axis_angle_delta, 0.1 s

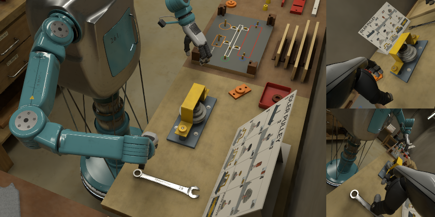R 399 -365 980, -5 -1 -100, -6 100 0, 20, tips 17 23 107, 17 71 108, 6 44 74. L 387 101 1013, 0 0 -100, -94 35 0, 60, tips 15 -10 124, 24 -84 125, 6 -84 125. Base. Camera 728 -898 1899, -30 60 -74, 92 40 -4

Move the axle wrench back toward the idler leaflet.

done
